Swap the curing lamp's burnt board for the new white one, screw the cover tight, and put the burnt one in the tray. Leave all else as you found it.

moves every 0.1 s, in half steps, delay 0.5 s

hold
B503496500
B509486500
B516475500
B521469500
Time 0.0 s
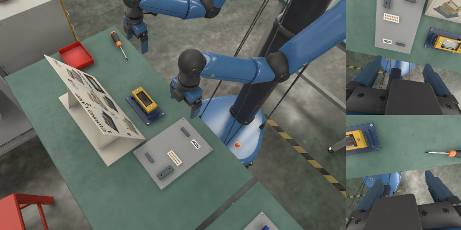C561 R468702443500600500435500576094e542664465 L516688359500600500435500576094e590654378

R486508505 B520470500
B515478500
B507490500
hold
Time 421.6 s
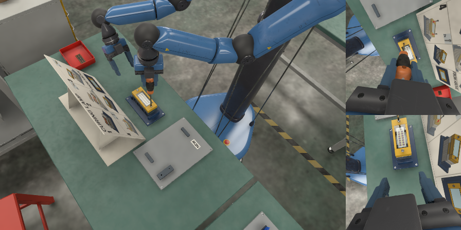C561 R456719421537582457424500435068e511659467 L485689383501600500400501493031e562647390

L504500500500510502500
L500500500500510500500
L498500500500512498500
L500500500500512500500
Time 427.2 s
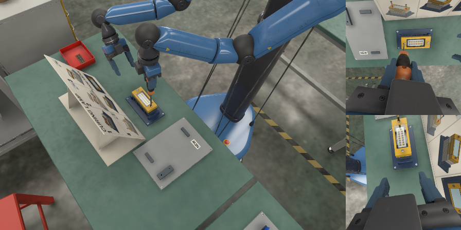C561 R456719421537582457424500435068e511659467 L485689383500600499459501591031e563648390

L500500500500512500500
L500500500500508500500
hold
hold
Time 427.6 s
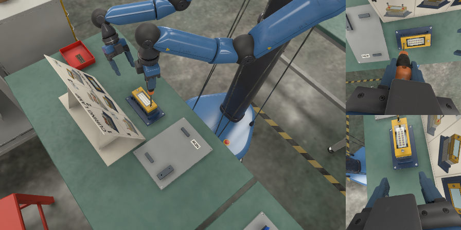C561 R456719421537582457424500435068e511659467 L485689383501600499467501594031e562647390

hold
hold
L500502500
L500504500
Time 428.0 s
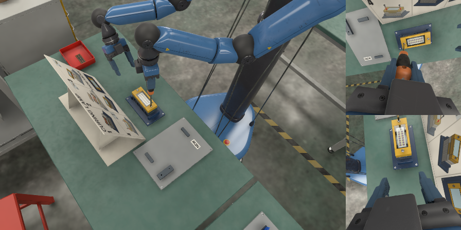C561 R456719421537582457424500435068e511659467 L485689383501600499473501596031e562647390

hold
hold
hold
hold
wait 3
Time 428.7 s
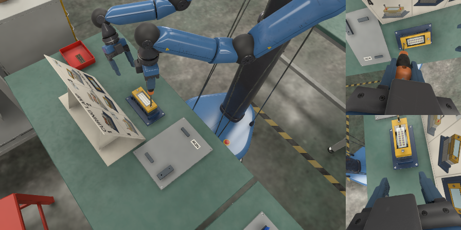C561 R456719421537582457424500435068e511659467 L485689383501600499473501596031e562647390

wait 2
L502506500
L502508500
hold
L500508500500504500500
L500508500500516500500
L500508500500528500500
L500510500500534500500
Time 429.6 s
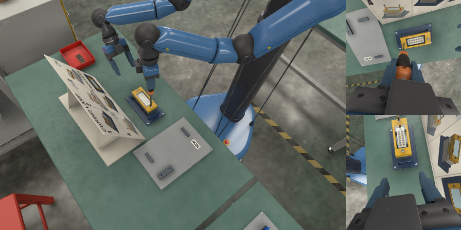C561 R456719421537582457424500435068e511659467 L485689383501600499473501596031e562647390

L500508500500534500500
L500508500500534500500
L500508500500536500500
L500508500500536500500
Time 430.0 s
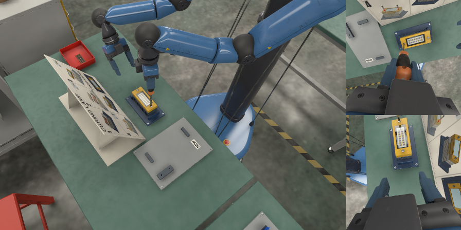C561 R456719421537582457424500435068e511659467 L485689383501600499484501599031e562647390

L500508500500534500500
L504508500500534502500
L504508500500536502500
L500510500500536500500
